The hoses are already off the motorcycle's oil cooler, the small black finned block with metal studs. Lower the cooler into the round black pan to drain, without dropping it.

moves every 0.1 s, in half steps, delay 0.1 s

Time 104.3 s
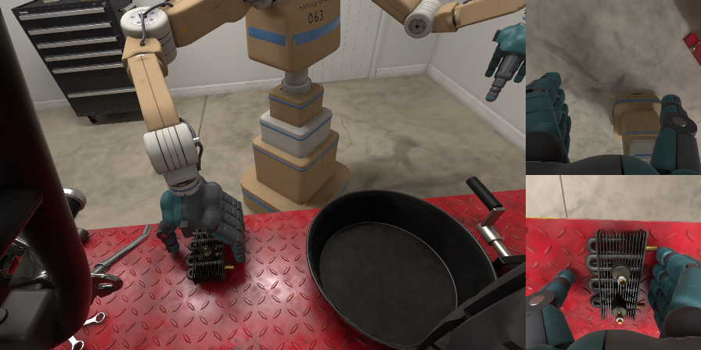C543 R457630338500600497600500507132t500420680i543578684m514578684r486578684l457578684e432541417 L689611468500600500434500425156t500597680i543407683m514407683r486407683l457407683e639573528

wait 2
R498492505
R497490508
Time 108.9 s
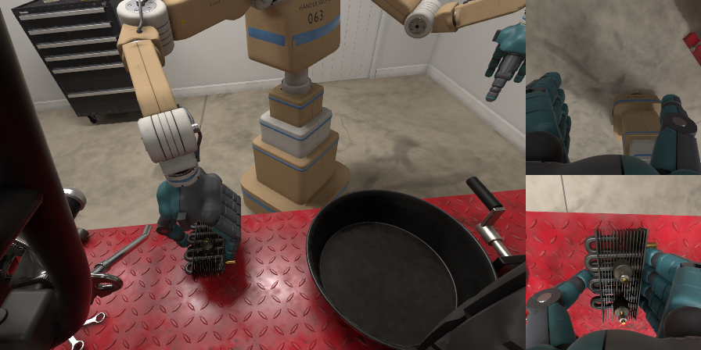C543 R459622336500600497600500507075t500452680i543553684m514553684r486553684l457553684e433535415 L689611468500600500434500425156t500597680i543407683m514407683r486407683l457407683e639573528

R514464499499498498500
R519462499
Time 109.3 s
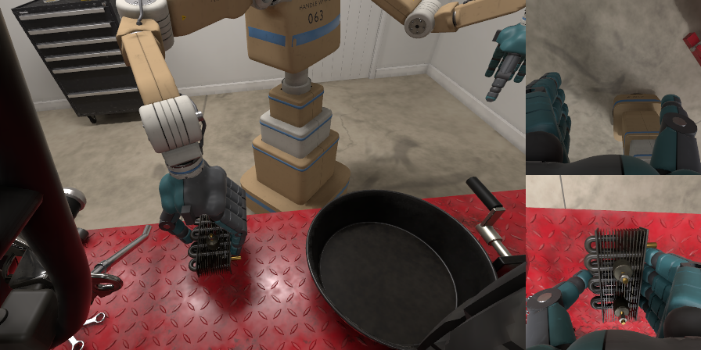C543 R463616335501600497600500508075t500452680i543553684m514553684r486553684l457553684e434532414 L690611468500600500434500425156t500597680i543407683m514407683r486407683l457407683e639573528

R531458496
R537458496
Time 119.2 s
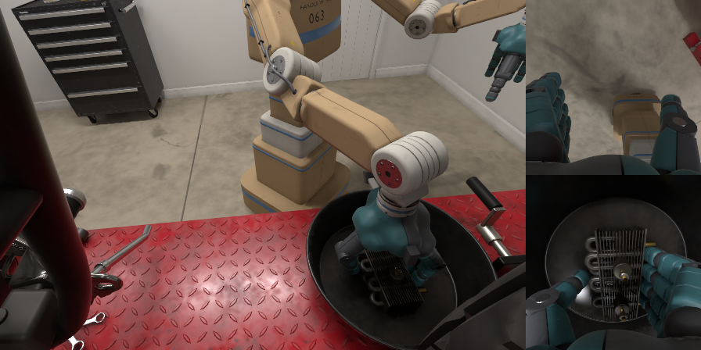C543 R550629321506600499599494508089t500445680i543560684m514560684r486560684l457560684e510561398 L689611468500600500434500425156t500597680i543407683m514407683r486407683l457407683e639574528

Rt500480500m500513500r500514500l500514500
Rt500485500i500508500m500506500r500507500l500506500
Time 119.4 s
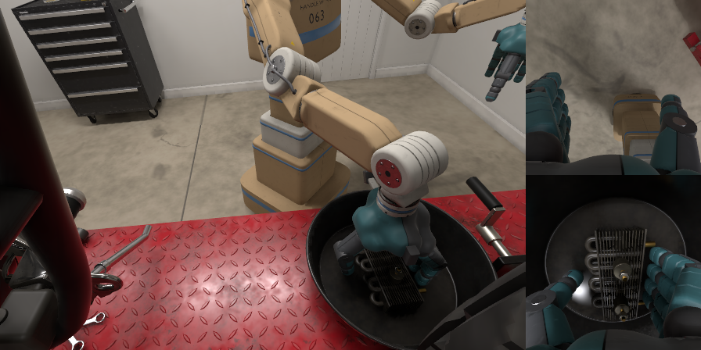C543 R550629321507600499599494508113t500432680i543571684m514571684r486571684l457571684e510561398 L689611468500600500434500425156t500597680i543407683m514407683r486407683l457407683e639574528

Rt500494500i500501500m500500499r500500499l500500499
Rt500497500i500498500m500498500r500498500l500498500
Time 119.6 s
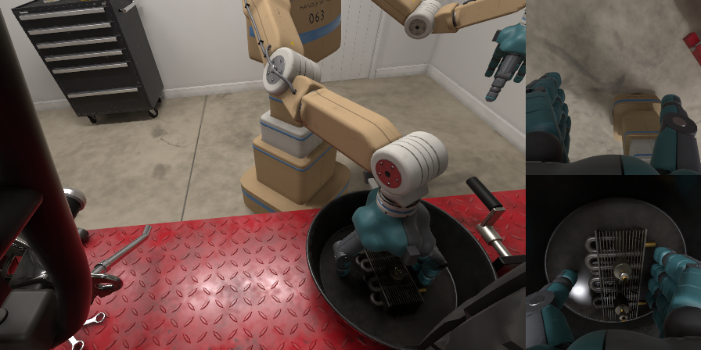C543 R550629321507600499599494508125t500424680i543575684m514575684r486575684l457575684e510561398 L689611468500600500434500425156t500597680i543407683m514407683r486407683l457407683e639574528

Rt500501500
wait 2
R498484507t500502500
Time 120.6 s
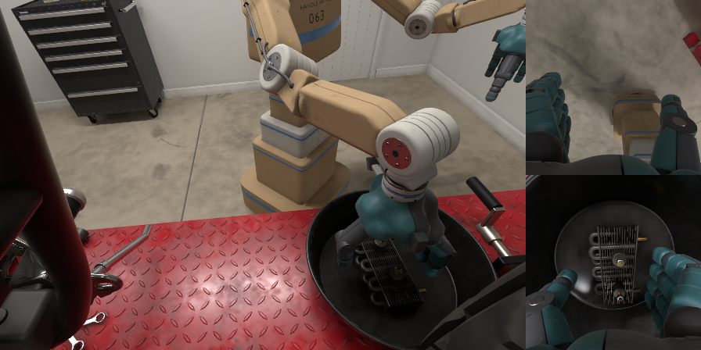C543 R550619321507600498599494508122t500424680i543573684m514573684r486573684l457573684e508559397 L689611468500600500434500425156t500597680i543407683m514407683r486407683l457407683e639574528

R499442509497502499500t500497500i500502500m500502500r500502500l500502500
R497440510493502498500t500494500i500505500m500505500r500505500l500505500
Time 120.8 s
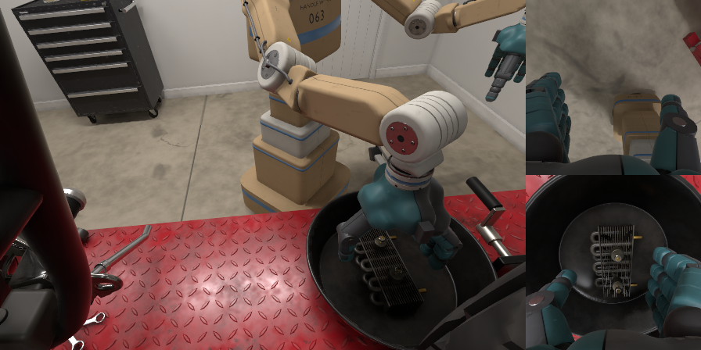C543 R550613321507600498599493508125t500423680i543574684m514574684r486574684l457574684e507557396 L689611468500600500434500425156t500597680i543407683m514407683r486407683l457407683e639574528

R496440512493500498500t500497500i500503500m500503500r500503500l500503500
R499440513494500500500t500493500i500507500m500507500r500507500l500507500
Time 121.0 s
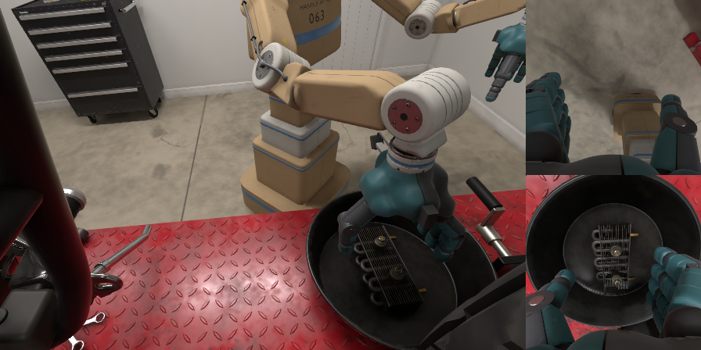C543 R550607322507600495599493508130t500420680i543576684m514576684r486576684l457576684e504558396 L689611468500600500434500425156t500597680i543407683m514407683r486407683l457407683e639574528

R498442512494500500500t500497500i500503500m500503500r500503500l500503500
R498444512494500500500t500493500i500507500m500507500r500507500l500507500
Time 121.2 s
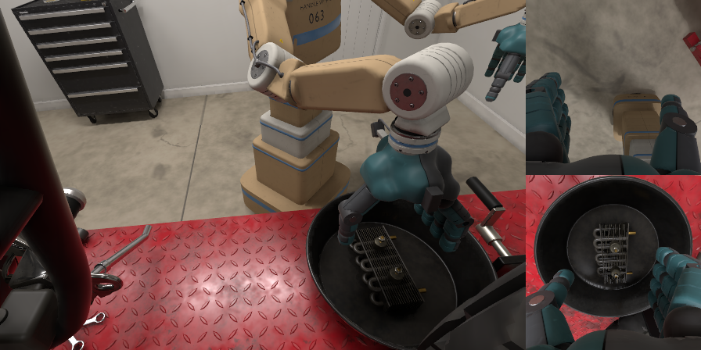C543 R550600323507599492599494508136t500418680i543580684m514580684r486580684l457580684e501557396 L689611468500600500434500425156t500597680i543407683m514407683r486407683l457407683e639574528

R498448512494500500500t500497500i500502500m500502500r500502500l500502500
R499450509495500498500t500493500i500507500m500507500r500507500l500507500
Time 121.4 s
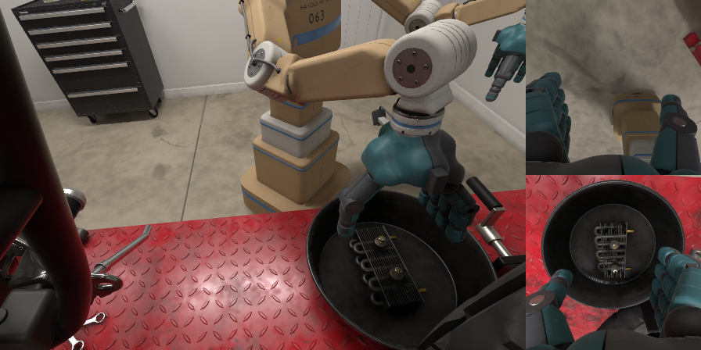C543 R550595324507599489599494508142t500415680i543583684m514583684r486583684l457583684e500557396 L689611468500600500434500425156t500597680i543407683m514407683r486407683l457407683e639574528

R499454509495500498500t500497500i500502500m500502500r500502500l500502500
R499460509496500500500t500493500i500507500m500507500r500507500l500507500
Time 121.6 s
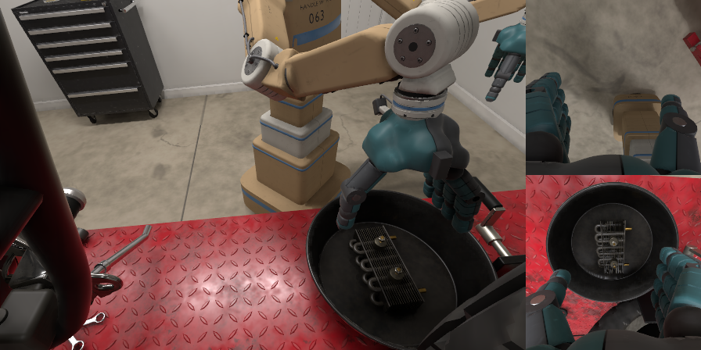C543 R550590324508599487599493508148t500412680i543586684m514586684r486586684l457586684e498555395 L689611468500600500434500425156t500597680i543407683m514407683r486407683l457407683e639574528

R498468507t500494500i500506500m500506500r500506500l500506500
R498480505498500501500t500495500
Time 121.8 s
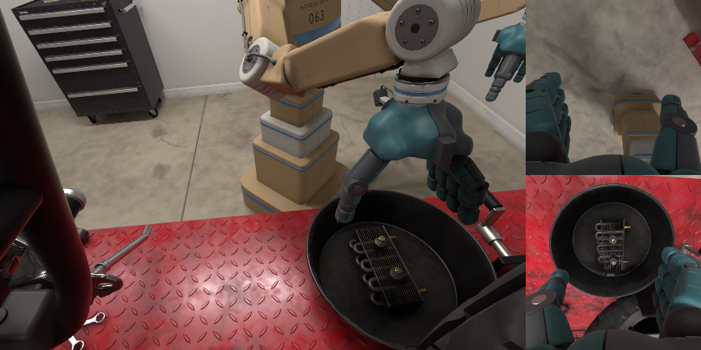C543 R550586325508599485599494508155t500408680i543589684m514589684r486589684l457589684e497554395 L689611468500600500434500425156t500597680i543407683m514407683r486407683l457407683e639574528

hold
hold
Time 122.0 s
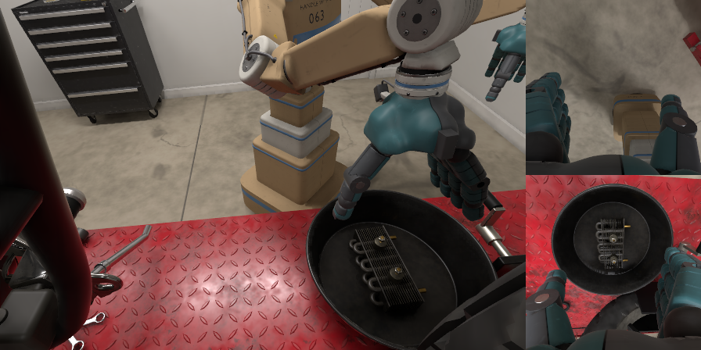C543 R550585325507599485599494509156t500405680i543592684m514592684r486592684l457592684e497554395 L689611468500600500434500425156t500597680i543407683m514407683r486407683l457407683e639574528

hold
R500494504
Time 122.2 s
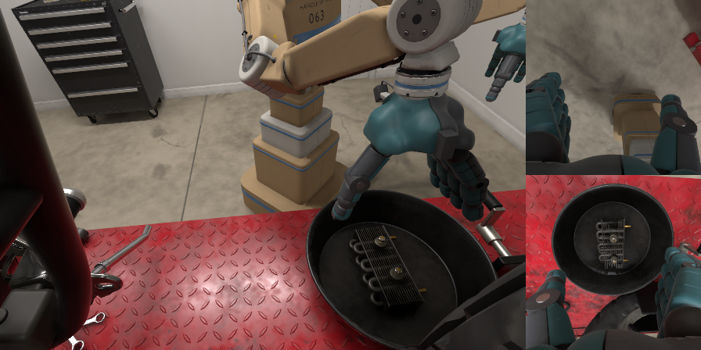C543 R550585325507599485599494508156t500405680i543593684m514593684r486593684l457593684e497554395 L689611468500600500434500425156t500597680i543407683m514407683r486407683l457407683e639574528

hold
hold
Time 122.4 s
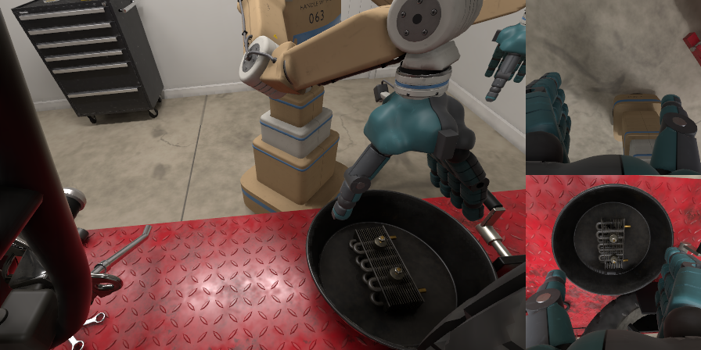C543 R550585325507599485599494509156t500405680i543593684m514593684r486593684l457593684e497554395 L689611468500600500434500425156t500597680i543407683m514407683r486407683l457407683e639574528

hold
hold
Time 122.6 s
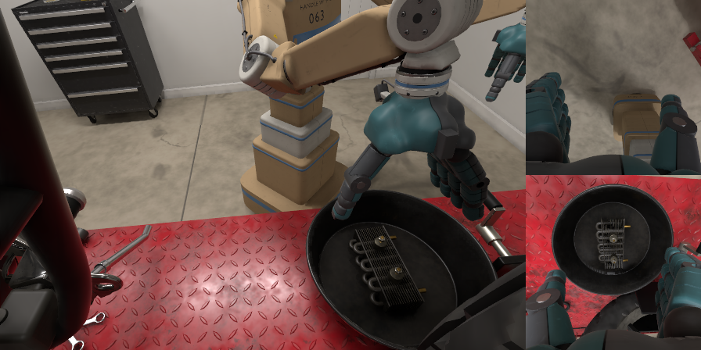C543 R550585325507599485599494509156t500405680i543593684m514593684r486593684l457593684e497554395 L689611468500600500434500425156t500597680i543407683m514407683r486407683l457407683e639574528

hold
hold
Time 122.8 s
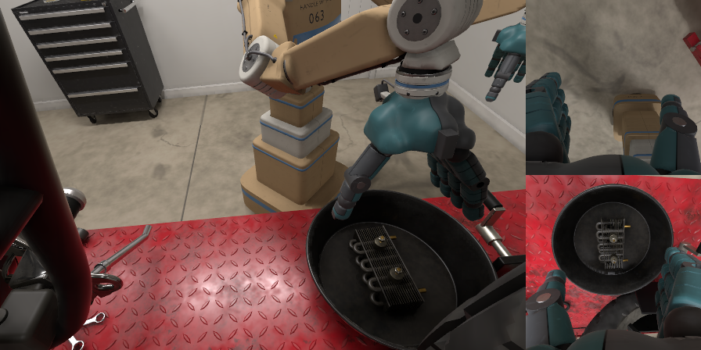C543 R550585325507599485599494509156t500405680i543593684m514593684r486593684l457593684e497554395 L689611468500600500434500425156t500597680i543407683m514407683r486407683l457407683e639574528

done
